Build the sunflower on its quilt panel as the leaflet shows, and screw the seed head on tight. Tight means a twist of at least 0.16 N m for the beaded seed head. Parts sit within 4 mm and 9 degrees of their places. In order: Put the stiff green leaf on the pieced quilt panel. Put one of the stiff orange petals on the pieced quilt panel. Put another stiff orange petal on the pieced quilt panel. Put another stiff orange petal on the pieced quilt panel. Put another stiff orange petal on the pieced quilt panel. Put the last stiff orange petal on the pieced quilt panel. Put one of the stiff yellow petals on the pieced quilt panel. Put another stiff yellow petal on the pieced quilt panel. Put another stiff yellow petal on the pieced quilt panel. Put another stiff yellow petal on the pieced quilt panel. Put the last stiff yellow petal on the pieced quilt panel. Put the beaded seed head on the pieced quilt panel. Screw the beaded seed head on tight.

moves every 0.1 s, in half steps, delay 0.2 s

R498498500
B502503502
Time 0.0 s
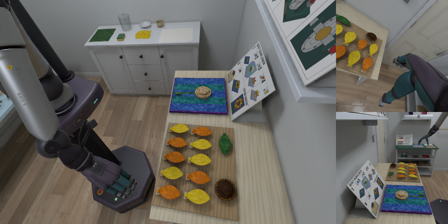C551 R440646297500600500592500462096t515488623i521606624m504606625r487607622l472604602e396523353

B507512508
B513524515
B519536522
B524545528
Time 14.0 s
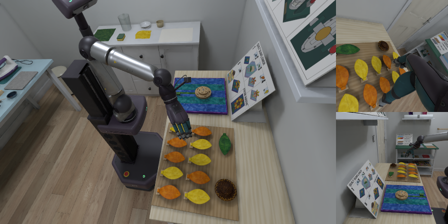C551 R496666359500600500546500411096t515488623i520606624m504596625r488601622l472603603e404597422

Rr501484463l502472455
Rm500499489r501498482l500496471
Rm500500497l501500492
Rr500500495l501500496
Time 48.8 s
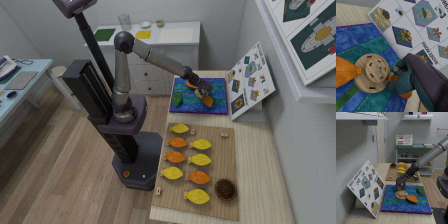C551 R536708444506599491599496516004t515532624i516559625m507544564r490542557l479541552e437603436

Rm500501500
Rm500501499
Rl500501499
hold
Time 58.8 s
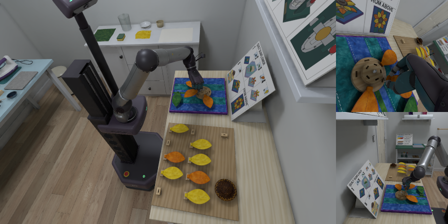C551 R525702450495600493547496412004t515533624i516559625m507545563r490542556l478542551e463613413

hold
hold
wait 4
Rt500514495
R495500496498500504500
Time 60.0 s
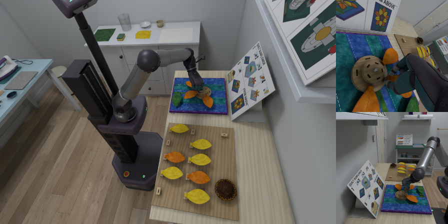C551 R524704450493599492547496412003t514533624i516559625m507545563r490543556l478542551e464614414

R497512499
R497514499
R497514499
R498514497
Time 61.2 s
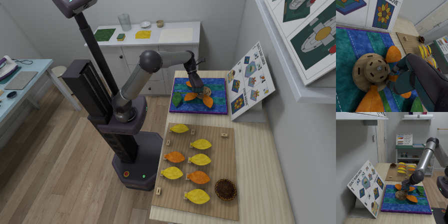C551 R524708450492599492547496412003t515534624i516559625m507545563r490543556l478542551e466616414

hold
Rt502512497i502488496
Rt501506499i501494499
Rt500499500i500501500
R497500499t500498500i500503500
Rt500498499
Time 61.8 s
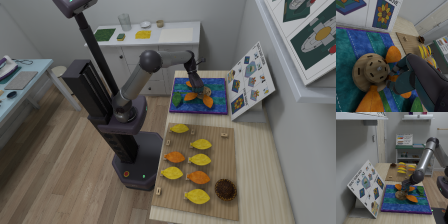C551 R524708450492599491547496412004t515533624i516560625m507545563r490543556l478542551e466616415

hold
hold
R497494499
R497488499t500499501
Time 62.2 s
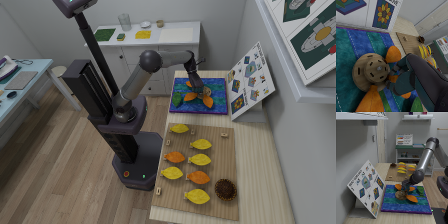C551 R524708450492599491547496412007t515532623i516562625m507545563r490543556l478542551e466616415

R497470499i499501500m500500502r500499502l500499501
R498450497m500499505r500500503l500498504
R494436490500502500500m500500504r500499504l500499503
R487428477502504499500t500499500m500497504
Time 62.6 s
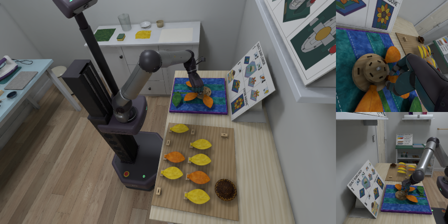C551 R524707450492599491547496412008t514530624i516563625m507545563r490542556l478542551e465615415

R472442447501510497500m500498504r500497504l501498503e445464472
R456462415501516497500t501497500i500502500m499498504r500498504l501498503e428460463
R442478386501522497500m499500502l501499503e413456460
R434488367501526497500m500500502r500500502e396454467
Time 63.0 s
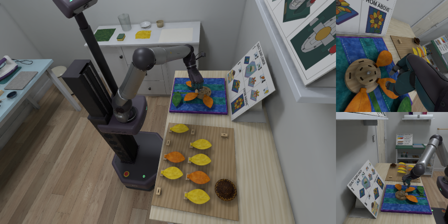C551 R523696446492599492545496411008t514530624i515564626m507542569r490541561l478540555e458610412

R427490355501528497500r500500502l501500502e382454479
R422492351500528496500m500501502e375458495
R421494349500528496500r500501501
R420498352500528496500r500501501
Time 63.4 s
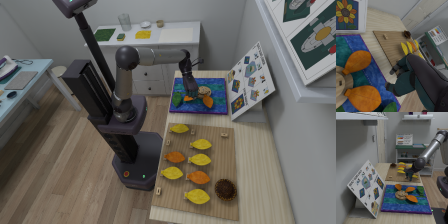C551 R513693426493600494532496405011t515527624i515566626m507542572r490540565l479539558e442603407

R419500350500528496500m500501501
R418500348500528496500m500501501
R417498347500528496500m500501501
R418496348500530496500
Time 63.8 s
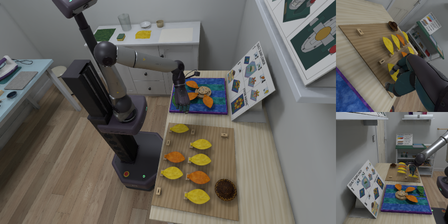C551 R500693401495600495517496401012t515527624i515566626m506543573r490540566l479539559e422597410

R419496350500530496500
R423498353500528496500
R425502356498528497500
R430504360497526495500
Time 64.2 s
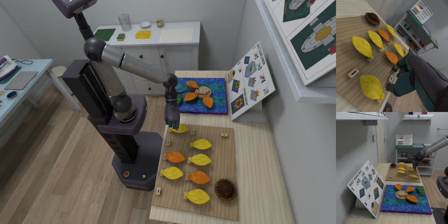C551 R487693376497600496500496400012t515527624i515566626m507543574r490540566l479539559e411596417

R437516382498522497500
R448530408498518497500
R465544442
R481554471497506499500
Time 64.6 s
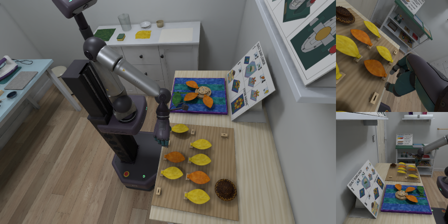C551 R475694352499600496485496401012t515527624i515566626m507543574r490540566l479539559e411596418

R492548491
R497536499
R498520501
hold
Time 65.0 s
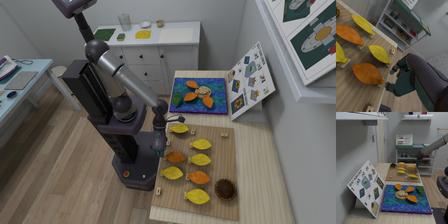C551 R471702345499600496480496402012t515527624i515566626m507543574r490540566l479539559e415597412

hold
hold
hold
hold
hold
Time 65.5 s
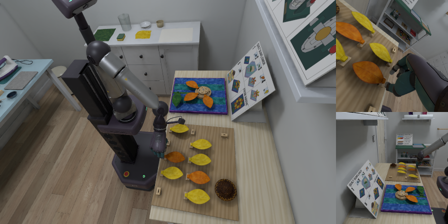C551 R471704345499600495479495402012t515527624i515566626m507543574r490540566l479539559e416597410

R500500500
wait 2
R504514502500498500500
R505528504501496502500
R504538502
R503536501e516504468
R500528500
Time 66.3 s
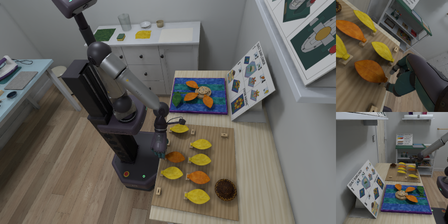C551 R471707346499600495481495402012t515527624i515566626m507543574r490540566l479539559e417597409

R500520500
R498512501
hold
hold
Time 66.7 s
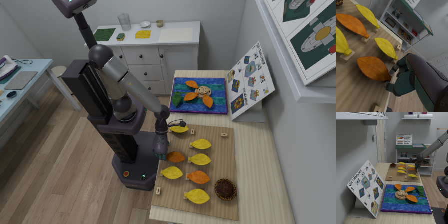C551 R472712346499600496481495402012t515527624i515566626m507543574r490540566l479539559e420598404

hold
R498498497501500497500
R495498496t500504500i501494500
R495498496
R496498498i500494500
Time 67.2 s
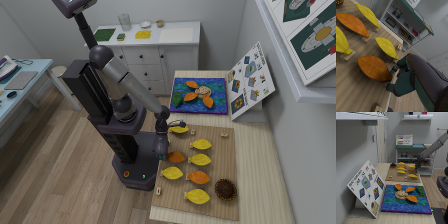C551 R472712345499600496481496402012t515528624i515566626m507543574r490540566l479539559e420598403

Rt500503500i500494500
Rt499501500i500494500
Rt500502499i501496498
Rt501508497i502492496m500500498r500500498l500501499
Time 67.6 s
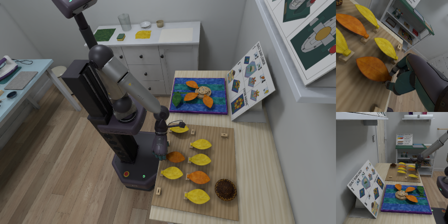C551 R471712345500600496481496402006t515531624i516559626m506544574r490540566l479539559e420598404

Rt501514496i502487495m500500497r500500497l500500497
Rt501514496m500500497
R498494501m500500497r500500497l501500497
R497484499i502487495m500500497r500500497
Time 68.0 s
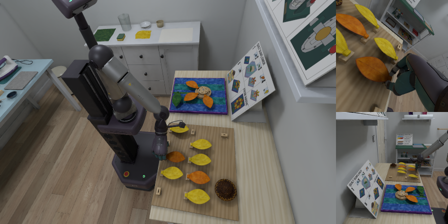C551 R471712345500600496481496402004t515532624i516558625m507544572r490540564l479539557e420598404

R499462498m500500497l501501498
R500440500m500500497r500500497l500500498
R504422507
R514414520m500500497r500501497l500501498
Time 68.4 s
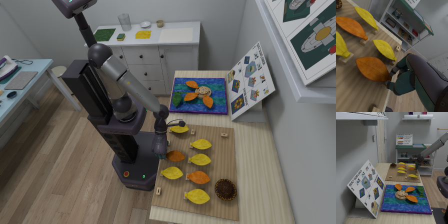C551 R471708345500600496481496402004t515532624i516557625m507544568r490540561l479540554e418598406

R535426549
R556448583502498499500m500500497r500501498
R575474612501498497500m500501498r500501498l500501499
R588490630
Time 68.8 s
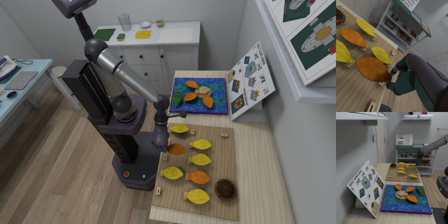C551 R475695350500600496481496402004t515532624i516557625m507544565r490541558l479540552e413597415

R594500637499498498500
R598502640501498497500t502513496m500500499r499501499
R596502641501498497500e578512447
R594500642501498497500e593518449
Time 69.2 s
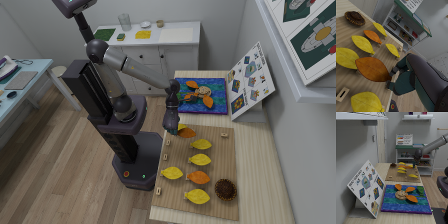C551 R489693371501600495482496402004t515532624i516557625m507545563r490542556l479541551e415597413

R594500642501498497500e606526456
R596500641500498496500e618534470
R597500643e627544488
R598500644500498496500e630552506
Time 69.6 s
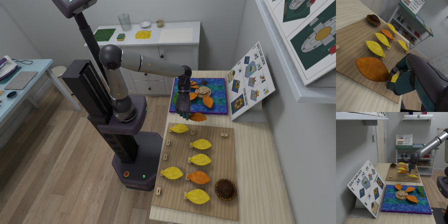C551 R506693395503600495483496402004t516532624i516557625m507545563r490542556l478541551e430599405

R596498645e628558526
R594498645e623562543
R589498645501498497500e614568559
R587500644500498496500
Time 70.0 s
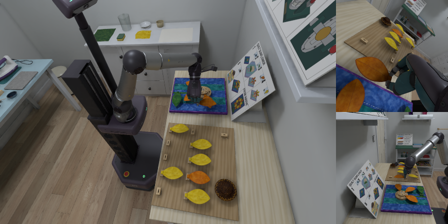C551 R523693419505600495484495401004t516532624i516557625m507545563r490542556l478541551e451607404

R583500634e584568595
R577502619500498496500e570566598
R558512589
R535528558
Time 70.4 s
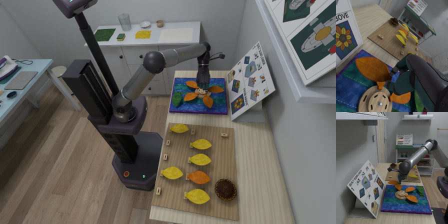C551 R538693443506600494484495401004t516532624i516557625m507545563r490542556l478541551e470619416

R516544528
R506554510
R499546503
R497532499
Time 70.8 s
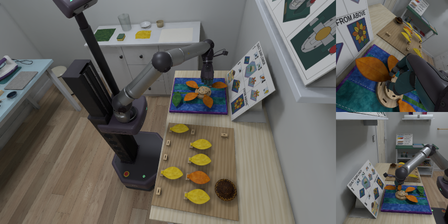C551 R544698453507600494485495401004t516532624i516557625m507545563r490542556l478541551e477627427

R497514499502500499500
R499506498
hold
hold
